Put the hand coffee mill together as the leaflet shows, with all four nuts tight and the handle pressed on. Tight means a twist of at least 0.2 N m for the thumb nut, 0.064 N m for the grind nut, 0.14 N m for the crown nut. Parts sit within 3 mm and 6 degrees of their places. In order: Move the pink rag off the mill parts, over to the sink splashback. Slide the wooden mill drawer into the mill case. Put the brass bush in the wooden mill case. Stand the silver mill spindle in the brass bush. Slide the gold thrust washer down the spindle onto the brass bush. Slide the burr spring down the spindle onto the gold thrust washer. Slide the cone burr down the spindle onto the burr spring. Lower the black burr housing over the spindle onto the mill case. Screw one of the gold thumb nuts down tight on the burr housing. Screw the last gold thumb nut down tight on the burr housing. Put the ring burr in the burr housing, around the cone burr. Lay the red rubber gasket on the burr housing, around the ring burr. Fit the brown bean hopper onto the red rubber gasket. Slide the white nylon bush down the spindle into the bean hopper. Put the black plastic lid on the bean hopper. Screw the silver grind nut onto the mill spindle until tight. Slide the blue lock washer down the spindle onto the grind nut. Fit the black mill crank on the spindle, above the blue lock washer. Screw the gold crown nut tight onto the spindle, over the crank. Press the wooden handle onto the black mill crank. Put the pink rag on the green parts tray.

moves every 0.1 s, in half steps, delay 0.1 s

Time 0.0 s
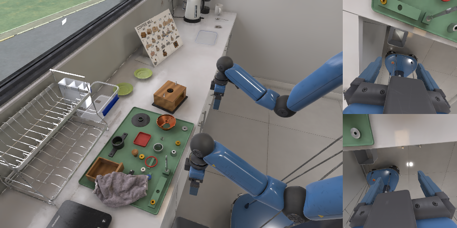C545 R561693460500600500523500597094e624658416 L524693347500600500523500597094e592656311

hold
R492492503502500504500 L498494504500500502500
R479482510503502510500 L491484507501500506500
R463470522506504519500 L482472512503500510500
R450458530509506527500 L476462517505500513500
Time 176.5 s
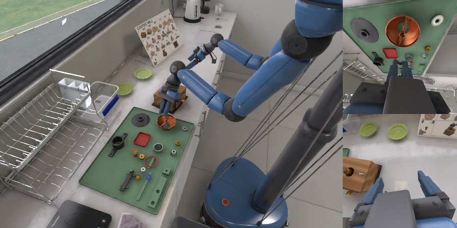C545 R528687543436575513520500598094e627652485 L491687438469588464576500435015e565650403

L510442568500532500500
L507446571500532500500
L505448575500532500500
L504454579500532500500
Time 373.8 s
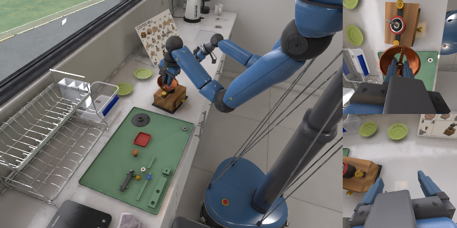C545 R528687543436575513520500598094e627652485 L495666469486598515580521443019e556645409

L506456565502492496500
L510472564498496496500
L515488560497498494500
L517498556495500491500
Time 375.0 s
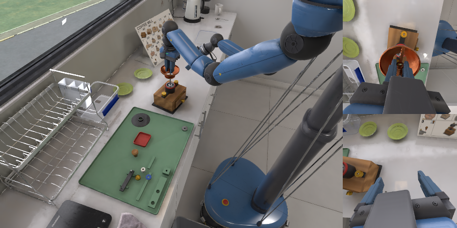C545 R528687543436575513520500598094e627652485 L499668494501600501584500446019e546628432

L500500500
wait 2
L500500500
L500504502
L500510502
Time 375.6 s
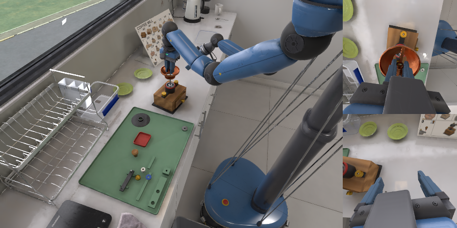C545 R528687543436575513520500598094e627652485 L499668494501600501584500446019e546628432

L500514500
L502516498
L502518500
L500524500
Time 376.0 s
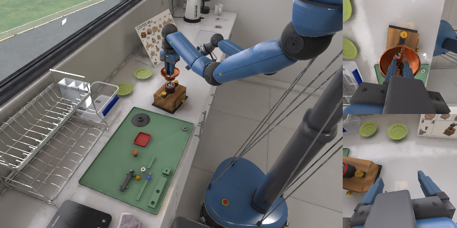C545 R528687543436575513520500598094e627652485 L499672494501600501584500446019e547628432

L498530498
L500530498
L502528498
L502522500
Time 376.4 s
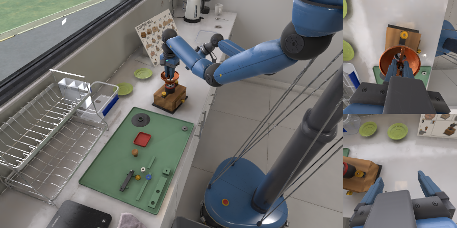C545 R528687543436575513520500598094e627652485 L499678494501600501584500446019e547629431

L502516500
hold
L500502500
L500498500
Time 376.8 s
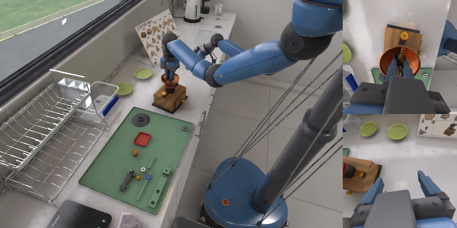C545 R528687543436575513520500598094e627652485 L499681494501600501584500446019e547630431

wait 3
L500500498
L500502498
hold
L500502500
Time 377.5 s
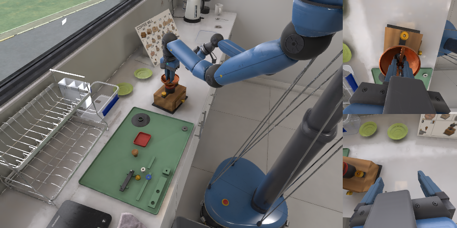C545 R528687543436575513520500598094e627652485 L499682494501600501584500446019e547630430

L500504500
hold
L500502500
L500504500
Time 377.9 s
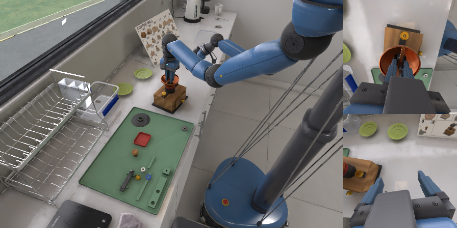C545 R528687543436575513520500598094e627652485 L499683494501600501584500446019e547630431

L502506500
hold
L502508500
hold
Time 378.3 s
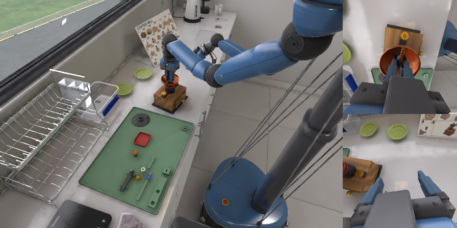C545 R528687543436575513520500598094e627652485 L499683494501600501584500446019e547630431

hold
hold
hold
L500500500500500500517
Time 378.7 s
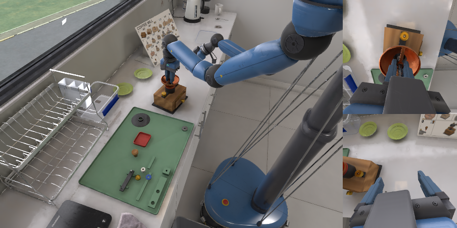C545 R528687543436575513520500598094e627652485 L499683494500600501584500446020e548630430

hold
hold
hold
hold
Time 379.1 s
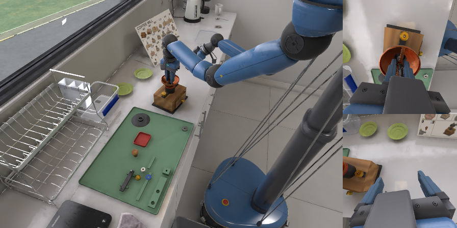C545 R528687543436575513520500598094e627652485 L499684494500600501584500446029e548630431

hold
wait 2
L500488498
L498476496
L494464487
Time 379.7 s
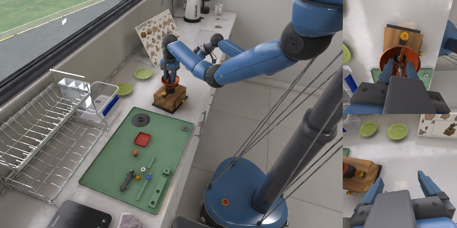C545 R528687543436575513520500598094e627652485 L499683494500600501584500446037e548630430

L485458474
L472464452
L460478431
L462492417496498502500
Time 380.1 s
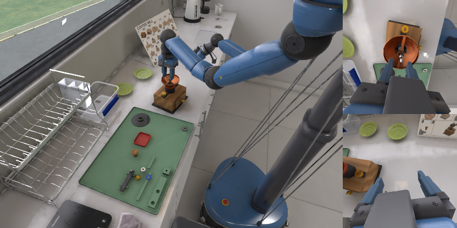C545 R528687543436575513520500598094e627652485 L495675488500600501584500446037e546631428

L468504412492496503500
L475512410489496505500
L481516411489496505500
L485518411489494507500
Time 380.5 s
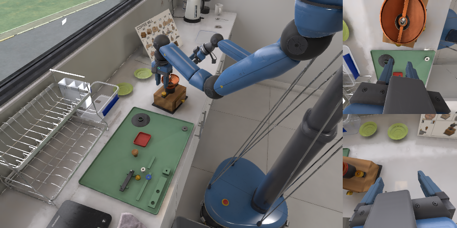C545 R528687543436575513520500598094e627652485 L488675469498600496585500448037e546636418

L482516413487494506500
L482516413487494505500
L481516411489494505500
L481516409489496507500
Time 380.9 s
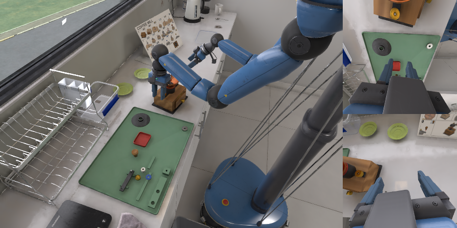C545 R528687543436575513520500598094e627652485 L484679450495599488588499452037e549642410

L483516411489496507500
L481516411489494505500
L479514409487494505500
L477514409487494506500
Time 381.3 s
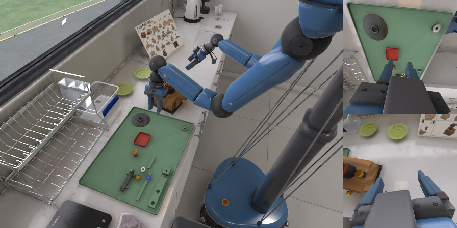C545 R528687543436575513520500598094e627652485 L480682430491598480589499455037e552646402

L479516409489494507500
L481514409489496505500
L483516409487496505500
L483516409487494506500
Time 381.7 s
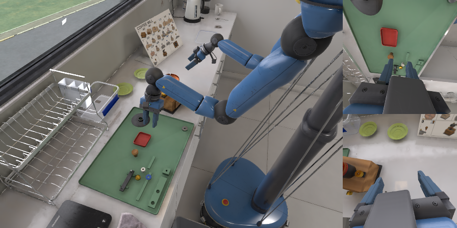C545 R528687543436575513520500598094e627652485 L476686410488595472591499459037e554648395

L483516409489494507500
L485516411489496507500
L486520416489496505500
L489532426492496503500
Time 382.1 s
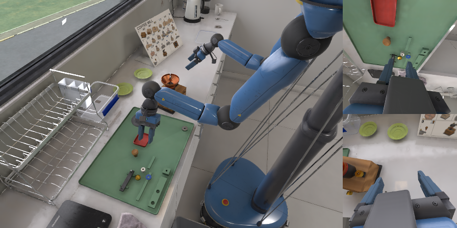C545 R528687543436575513520500598094e627652485 L472690390486592463593500462037e556649389

L489542440494496503500
L489550456496498503500
L492554469
L493558475
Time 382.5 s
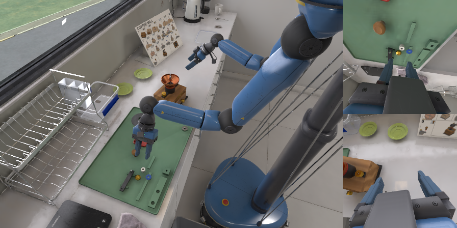C545 R528687543436575513520500598094e627652485 L469698376485590459594500465037e557650386

L494558479
L496548485
L497534490
L498518496
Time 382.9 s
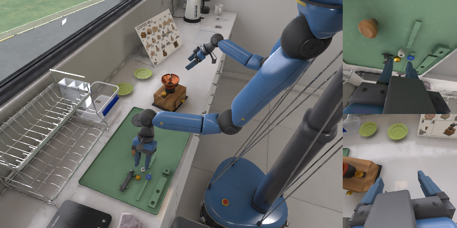C545 R528687543436575513520500598094e627652485 L468711372485590458594500465037e556650385

hold
hold
L502498500
L502502500500500500497
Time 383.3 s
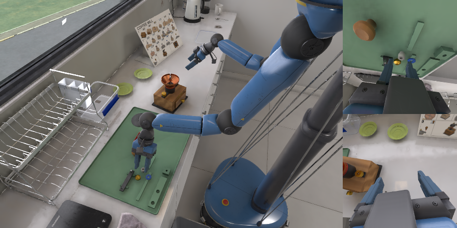C545 R528687543436575513520500598094e627652485 L468713371484590458594500465037e556650385

L502512498
L500520498500500500504
L500524498
L502524500
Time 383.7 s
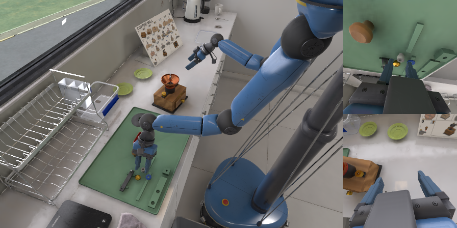C545 R528687543436575513520500598094e627652485 L468716371484589458594500465030e555650385

L502514500
hold
L502500500
hold
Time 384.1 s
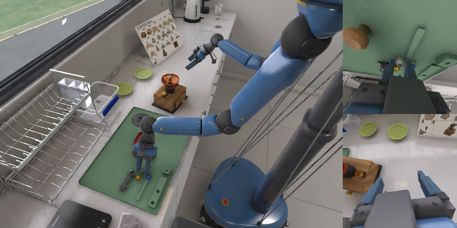C545 R528687543436575513520500598094e627652485 L468719371484589458594500465031e555649385

L500498500500500500496
L500496500
L500494500
L502496500500500500506
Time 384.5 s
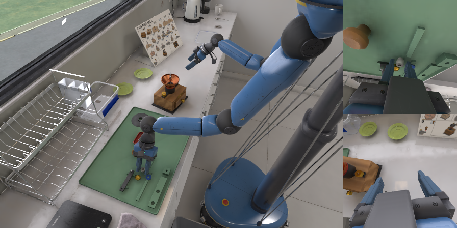C545 R528687543436575513520500598094e627652485 L468719371484589458594500465031e555649385

hold
hold
L500500498500500500496
hold
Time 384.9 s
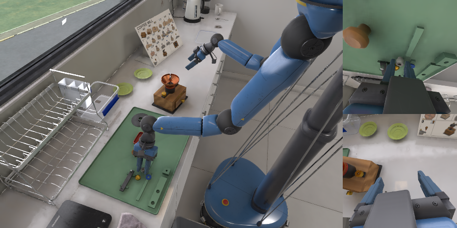C545 R528687543436575513520500598094e627652485 L469718371484589458594500465027e555650385

hold
L500498500500500500506
hold
hold
hold
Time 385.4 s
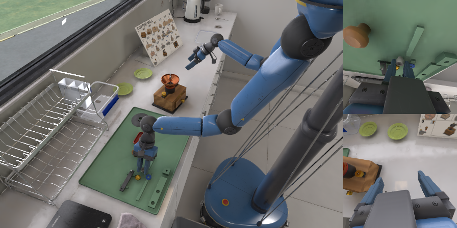C545 R528687543436575513520500598094e627652485 L468718371484589458594500465023e555650385

L500500500
hold
hold
L500500500500500500478
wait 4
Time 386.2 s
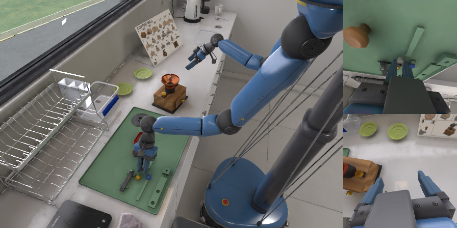C545 R528687543436575513520500598094e627652485 L468718371484589458594500465018e555650385

hold
L502480500
L502460500
L501442506
L502430514500504500500
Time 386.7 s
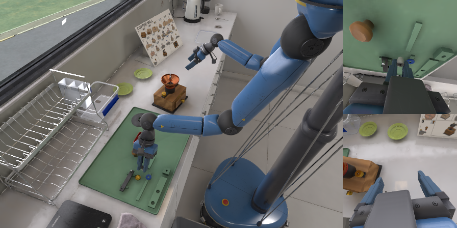C545 R528687543436575513520500598094e627652485 L469713371484590458594500465018e556650385

L506432537500510500500
L511444560498516500500
L513454576498520500500
L514462582500522500500
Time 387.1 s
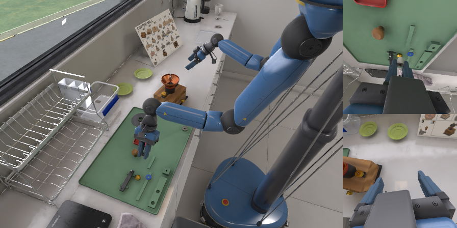C545 R528687543436575513520500598094e627652485 L471698383479589460589500454018e560651387

L514466584500522498500
L516468585500522498500
L516466585502522500500
L516464585502522500500
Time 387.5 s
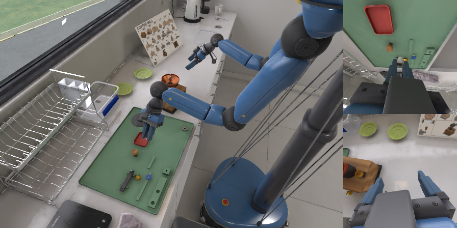C545 R528687543436575513520500598094e627652485 L474690402473589464580500440018e562651391

L516464585500522498500
L516466585500522498500
L518466585502522500500
L518464587502524500500
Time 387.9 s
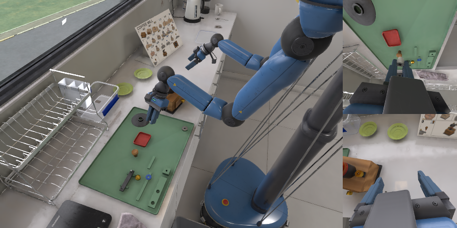C545 R528687543436575513520500598094e627652485 L477683418468589468570500429018e562650395

L518464587500524500500
L515464589500522500500
L515466589500522500500
L515468589500522500500
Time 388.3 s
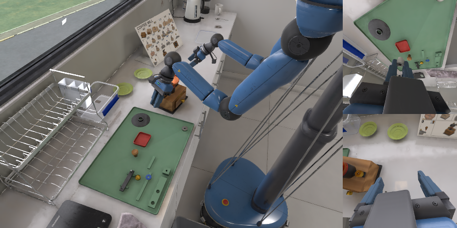C545 R528687543436575513520500598094e627652485 L481675438463589474557500418018e560649402

L515470589502522498500
L516468587502522498500
L516466585500524500500
L516464585500524500500
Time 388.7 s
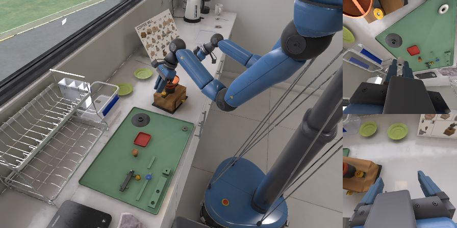C545 R528687543436575513520500598094e627652485 L484668457460590481542500409018e558645411

L518466585502520500500
L522472585502518500500
L525482578500514500500
L526490570500510500500
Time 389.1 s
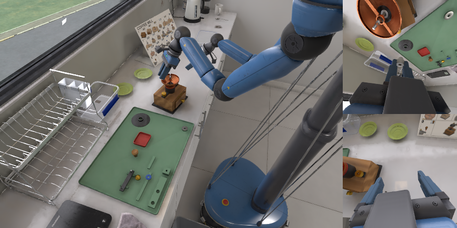C545 R528687543436575513520500598094e627652485 L488662475457589488528500404018e556640421

L529496564
L531502560
L528508552
L523510541
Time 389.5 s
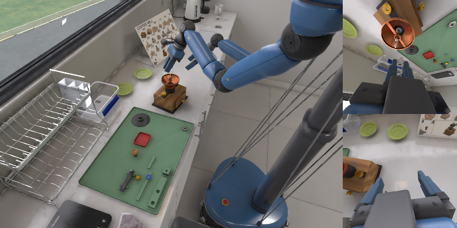C545 R528687543436575513520500598094e627652485 L495662491457589489525500403018e558634431

L515512522
L507512507
hold
hold
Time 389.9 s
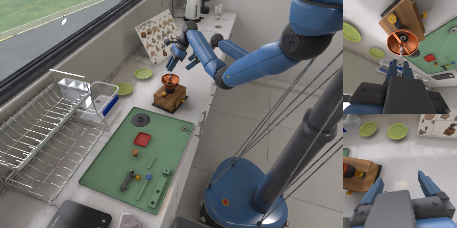C545 R528687543436575513520500598094e627652485 L497664494457589489525500403018e559634432

hold
L500500500
hold
L500500500
L502502500
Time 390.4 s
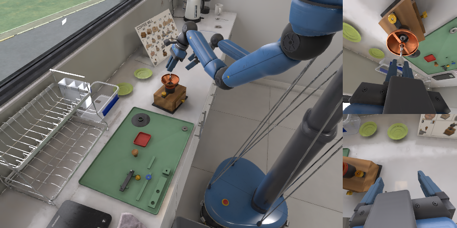C545 R528687543436575513520500598094e627652485 L497664494457589489525500403018e559634432

L502506498
L500510498
L500512500
L500512500
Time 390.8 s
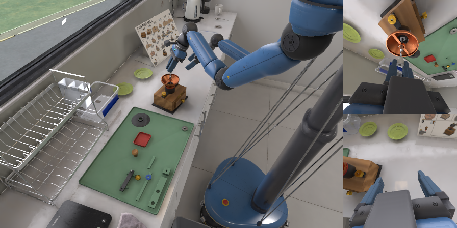C545 R528687543436575513520500598094e627652485 L497666494457589489525500403018e559634432

L500510500
L500508500
L502508500
L502506500
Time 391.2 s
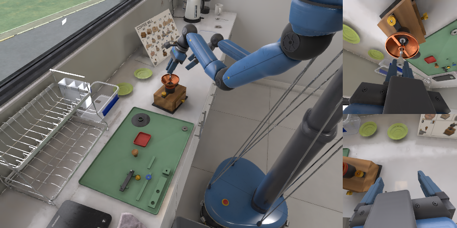C545 R528687543436575513520500598094e627652485 L497668494457589489525500403018e559634432

L502504500
L502504500
hold
hold
